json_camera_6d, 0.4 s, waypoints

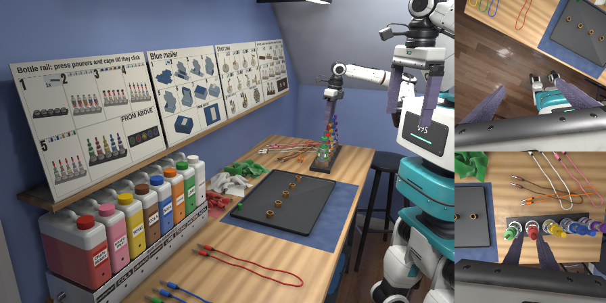R 495 -147 1699, -7 92 39, 61 -27 75, 32. L 456 -93 876, 0 94 34, -12 -34 93, 128. Base. Camera 1548, 0 -94 -34
{"right": {"position": [0.495, -0.147, 1.699], "rotation": [-0.792, -0.292, 0.537, 0.607, -0.268, 0.749], "gripper": 0.032}, "left": {"position": [0.456, -0.093, 0.876], "rotation": [-0.993, 0.041, -0.114, -0.121, -0.338, 0.933], "gripper": 0.128}, "base": [0.000, 0.000, 0.000]}

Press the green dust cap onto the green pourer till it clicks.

{"right": {"position": [0.437, -0.130, 1.638], "rotation": [-0.803, -0.319, 0.504, 0.588, -0.276, 0.760], "gripper": 0.032}, "left": {"position": [0.456, -0.093, 0.876], "rotation": [-0.993, 0.041, -0.114, -0.121, -0.338, 0.933], "gripper": 0.128}, "base": [0.000, 0.000, 0.000]}
